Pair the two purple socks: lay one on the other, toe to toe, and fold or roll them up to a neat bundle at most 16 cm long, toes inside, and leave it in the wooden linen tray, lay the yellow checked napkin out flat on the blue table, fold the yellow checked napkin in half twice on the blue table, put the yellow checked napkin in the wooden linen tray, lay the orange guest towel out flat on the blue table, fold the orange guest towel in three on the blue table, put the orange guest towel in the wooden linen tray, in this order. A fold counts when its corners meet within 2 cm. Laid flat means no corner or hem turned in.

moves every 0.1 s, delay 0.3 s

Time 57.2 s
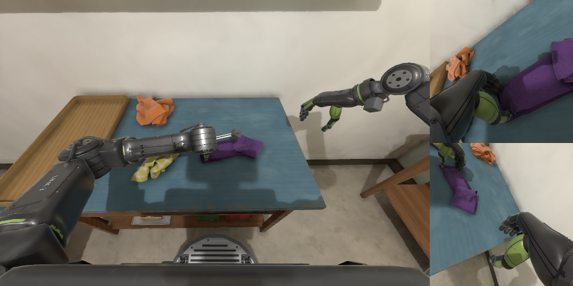C551 R590594349500600500429500571060t515509624i521584625m504584625r487585622l472586609e632559264 L493626340500600499528499404050t514485624i521421625m504420625r488420622l472418609e424582302 E500551

Lt501488498i500506499m500503499
Lt501485498i500508499m500504499r500503500l500503500
Lt501487498i500508499m500505499r500503500l500503500
Li500506500m500505500r500504500l500504500
Lt500494499i500506500m500505500r500505500l500505500
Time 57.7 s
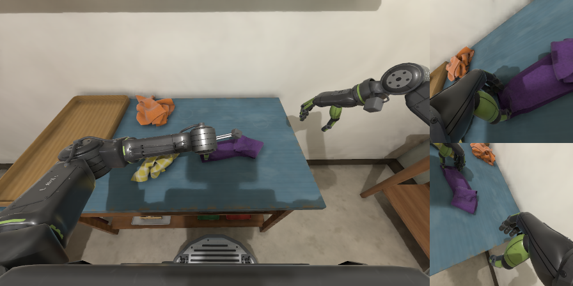C551 R590594349500600500429500571060t515509624i521584625m504584625r487585622l472586609e632559264 L493626340500600499528499404035t515475623i521426625m504423625r488426622l472424609e424582302 E500551

Lt500495499i500505499m500505500r500505500l500505500
Lt500495499i500505499m500505500r500505500l500504500
Lt500495499i500505499m500504500r500504500l500504500
Lm500503500r500503500
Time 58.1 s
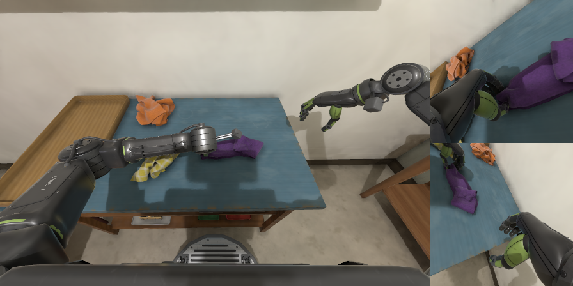C551 R590594349499600500429500571060t515509624i521584625m504584625r487585622l472586609e632559264 L493626340500600499528499404020t516466622i521433624m504429624r488431622l472429609e424582302 E500551

Lt500496500i500504500m500503500r500503500l500503500
Lm500503500l500503500
Lt500496500i500503500m500503500r500503500l500503500
Lt500496499i500504500m500503500r500503500l501503500
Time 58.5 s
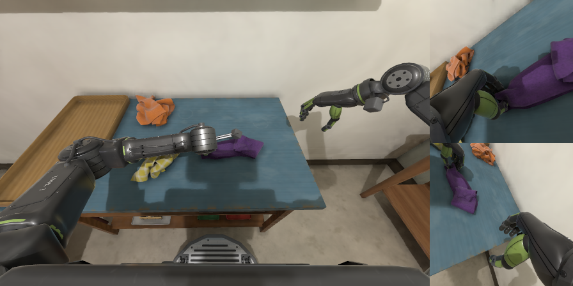C551 R590594349500600500429500571060t515509624i521584625m504584625r487585622l472586609e632559264 L493626340500600499528499404011t516462621i521437624m504434624r488436622l472433609e424582302 E500551

Lt500495498i500504499m500503499r500503500l501503500
Li500505499m500503499r500503500l500503500
Lt500496499
Lm500502500r500502500
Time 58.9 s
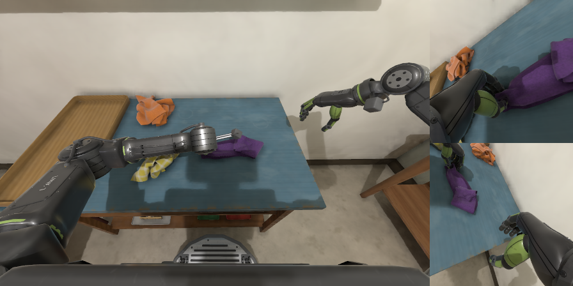C551 R590594349500600500429500571060t515509624i521584625m504584625r487585622l472586609e632559264 L493626340500600499528499404006t516459622i521440624m504437624r488439622l472437609e424582302 E500551

Ll500501500
Lt501496499i500504499m500502500r500501500l500502500
Lt501495499m500502500r500501500
Li500505499m500502500r500501500
Lm500502500r500501500
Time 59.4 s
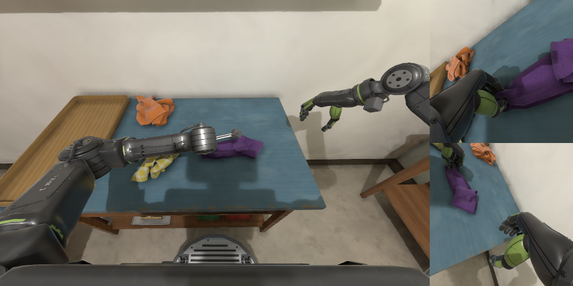C551 R590594349500600500429500571060t515509624i521584625m504584625r487585622l472586609e632559264 L493626340500600499528499404002t516458622i521441624m504440624r488442622l472441609e424582302 E500551

Lt500495498i499506498m500503499r500502500l500501500
Lt500494498l500502500
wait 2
L501495500500501501500
L503490500
L504485501500501501500e506490506
L504482501500502502500
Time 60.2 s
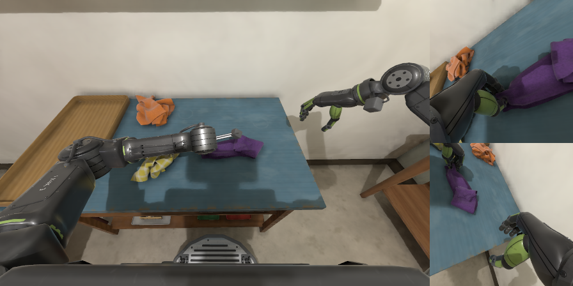C551 R590594349500600500429500571060t515509624i521584625m504584625r487585622l472586609e632559264 L494625340499600499527499404001t516457622i520442624m504441624r488445622l472443609e425582302 E500551

L505480502m500502500
L507480501500502501500
L510477502500502502500r500501500
L514476502500503503500i500506498
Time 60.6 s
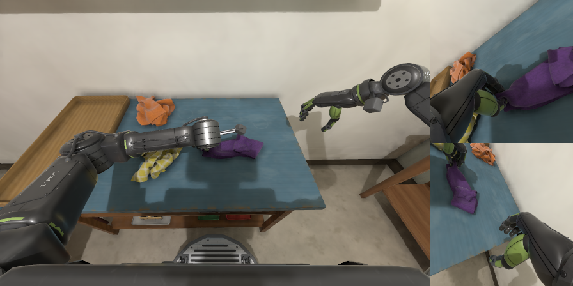C551 R590595349500600500429500571060t515509624i521584625m504584625r487585622l472586609e632559264 L496618341497600499525500403001t516457622i520442624m504441624r488445622l472443609e427578304 E500551

L518474502500503503500t501493498m500502499e521480512
Re500498500 L521475503499503503500e523470513
L523479503499503503500e525468512
L525484503500503503500i500507498l501501500e526471509
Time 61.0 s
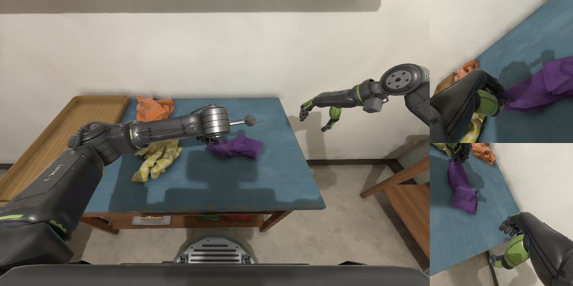C551 R590595349500600500429500571060t515509624i521584625m504584625r487585622l472586609e632559264 L503607342493600499521500402001t516457622i521442624m504442625r488445622l472443609e434572309 E500551

L526492502500504503500e527477506
L527496503500505502500m500503499r500501500e527480504
L528500503500505502500
L529499502500504503500
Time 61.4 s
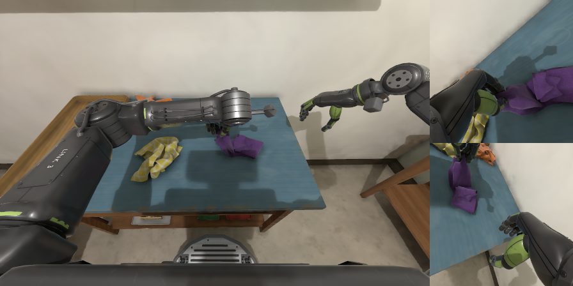C551 R589595349500600500429500571060t515509624i521584625m504584625r487585622l472586609e632558264 L514602344488599498516500401001t516457622i521442625m504442624r488446622l473444609e445559313 E500551

L529498502500504503500
L528500502500505502500t500492497
L527505502500505501500l500501500e527497496
Re500497500 L526512501500505500500
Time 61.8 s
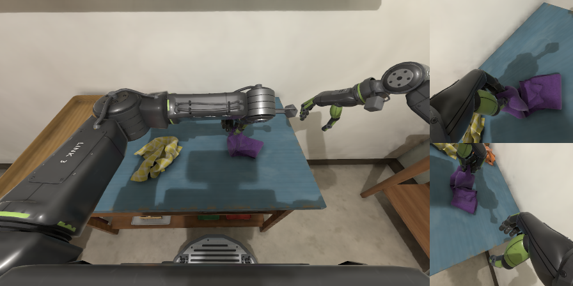C551 R589594349500600500429500571060t515509624i521584625m504584625r487585622l472586609e632558264 L526602345483599498509500400000t516457622i521442625m504443624r488446622l473444609e458556313 E500551

L525519501501506500500
L524524502501506500500e523519491
L521525501500505499500
L516520501500505499500
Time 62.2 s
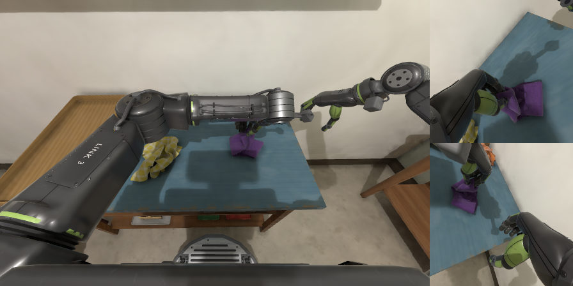C551 R589595349500600500429500571060t515509624i521584625m504584625r487585622l472586609e632558264 L538609347482598500501500400000t516457622i521442625m504443624r488446622l473445609e469557311 E500551

L508511500
hold
hold
hold
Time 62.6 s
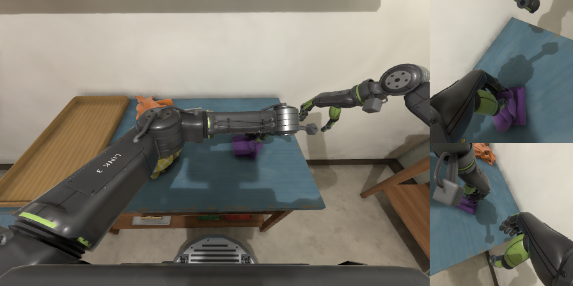C551 R589595349499600500429500571060t515509624i521584625m504584625r487585622l472586609e632558264 L544617347482598500495500400000t516457622i521442625m504443624r488446622l473445609e475563308 E500551

hold
L501501499500501499500
L502504499500501498500
L501506500500501497500
L501505500500501497500t500493497
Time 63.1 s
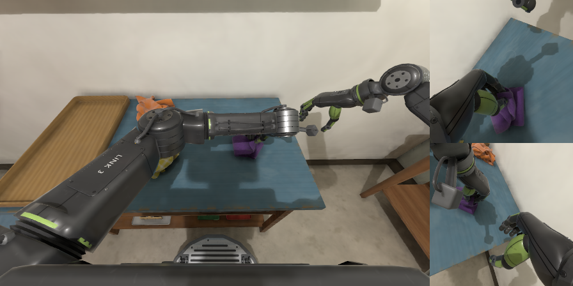C551 R589595349500600500429500571060t515509624i521584625m504584625r487585622l472586609e632558264 L544617347483599501495500400000t516457622i521442625m504443624r488446622l473445609e475563308 E500551

L502503499500501498500t500496499i500506499m501501500r500499500l500498500
L502501499500501498500t499505501i500499500m500497501r500494500l500494500
L502499499500501497500t499511502i500496500m500495501r500492500l499491500
L501499499500501497500t499512501i500494500m500494500r500491500l500491500
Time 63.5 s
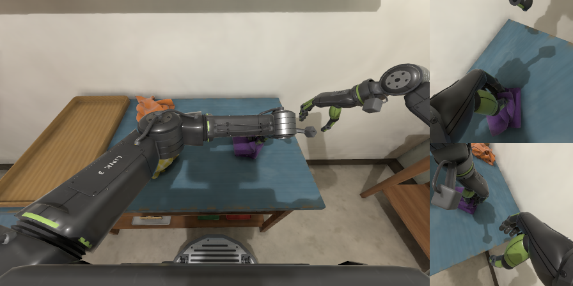C551 R589595349500600500429500571060t515509624i521584625m504584625r487585622l472586609e632558264 L545619347486599501493500400000t516457622i521442625m504443624r488446622l473445609e474565308 E500551

L501499499500501498500t499512501i500492500m500493500r500491500l500492500
L501500499500501498500t500507500i500495500r500494500
L501500499500501497500t500508500i500493500m500493500r500492500l500492500
L502499499l500494500
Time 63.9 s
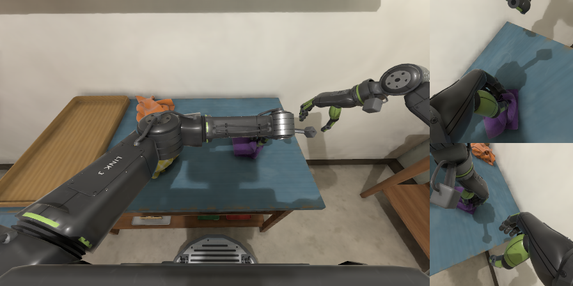C551 R589595349500600500429500571060t515509624i521584625m504584625r487585622l472586609e632558264 L547620348490599501492500400016t515468624i521437625m504437625r488438621l472435609e473566308 E500551

L502499499500500498500t500508500i500492500m500492500r500492500l500492500
L501500499500501497500m500495500r500495500
L501500499500501497500t500508500i500492500m500492500r500492500l500492500
L501499499500501497500m500495500r500495500l500495500
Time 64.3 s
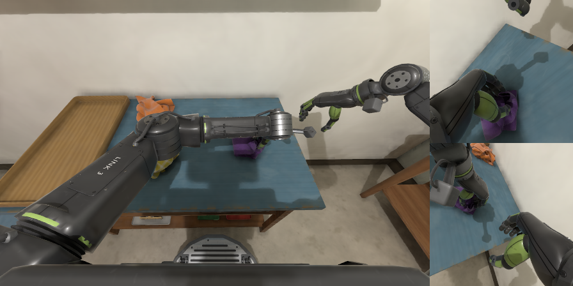C551 R589595349500600500429500571060t515509624i521584625m504584625r487585622l472586609e632558264 L548620348493600501491500400032t515477624i521430625m504430625r488429621l472427609e473567308 E500551

L504499499500501497500t500505500i500495500m500495500r500495500l500495500
L506499499499501496500t500504500i500497500m500497500r500497500l500497500
L508498499499501495500
L507498499500502495500t500502500i500498500m500498500r500498500l500498500
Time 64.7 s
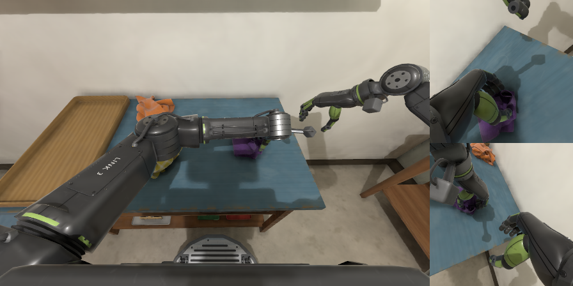C551 R589595349500600500429500571060t515509624i521584625m504584625r487585622l472586609e632558264 L549621348498600501489500401049t515485624i521421625m504421625r488420622l472418609e471568308 E500551

L507499499500502495500
L507498499500501496500t500503500i500496500m500496500r500497500l500497500
L504492499500501497500m500497500r500497500
L500486499500502499500t500505500i500496500m500496500r500495500l500496500
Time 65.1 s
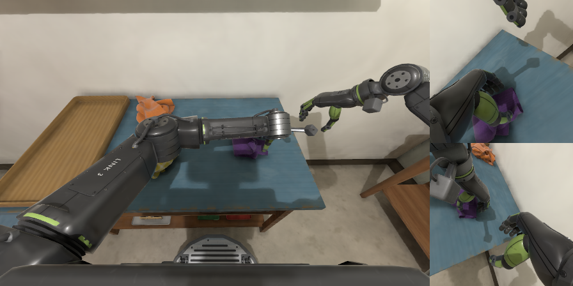C551 R589595349499600500429500571060t515509624i521584625m504584625r487585622l472586609e632558264 L553620347504600500487500401054t515488624i521419625m504418625r488418622l472416609e471569308 E500551

L497481499m500497500r500497500
L497478498500502500500t500505500i500496500m500496500r500496500l501498500e498487504
L497479498m500497500r500497500l501498499
L496481498500501500500t500504500i500495500m500496500r500496500l500496499
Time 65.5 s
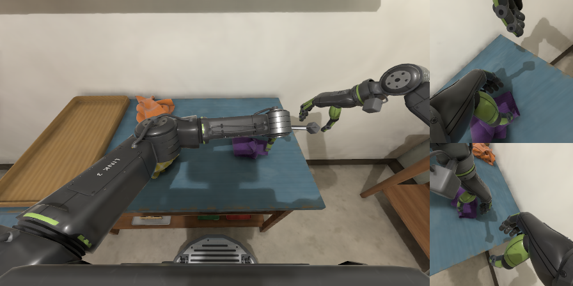C551 R589595349499600500429500571060t515509624i521584625m504584625r487585622l472586609e632558264 L554617347507600499485500401062t515492624i521414625m504414625r488414622l472411609e471567308 E500551

L493483498500502501500t500504500i500496500m500496500r500496500l499494498
L487484498500503501500t500505500i500496500m500495500r500496500
L480485496500502502500t500506500i500495500m500494500r500495500l500495498e481481507
L473486495500502502500r500496500
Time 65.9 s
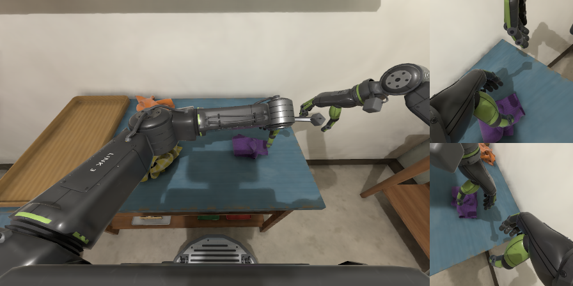C551 R589595349499600500429500571060t515509624i521584625m504584625r487585622l472586609e632558264 L553608347506600499482500402073t515497624i521409625m504409625r488409622l472407608e468562310 E500551

L468486495501502502500t500506500i500494500m500494500r500494500l500495498e471486506
L466487495500503502500r500495500
L466488495500503502500t501506500i499497501m500494500r500494500l500495498
L468490495500502502500i499496500m500495500r500495500
